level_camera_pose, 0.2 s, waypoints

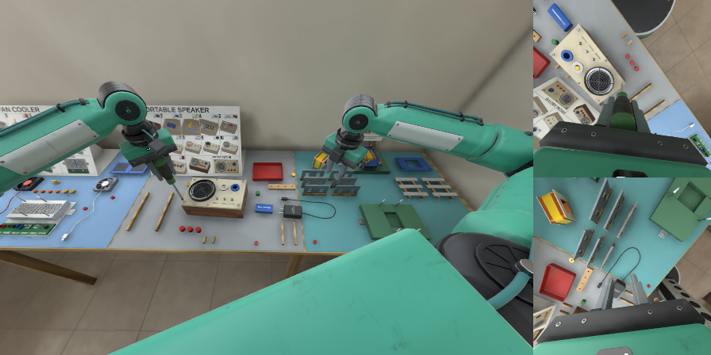R 223 430 396, 0 100 -1, 64 0 -77, 30. L -295 384 353, 1 100 -2, -79 0 -61, 29. Base. Head -20 49. Camera 618, 0 75 66, 100 0 0
R556607349500600499564500423030 L426596338501600498421500439029 B500500500 E500500

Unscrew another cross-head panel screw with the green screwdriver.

R556607349499600499564500423030 L426597338499600498400500507000 B500501500
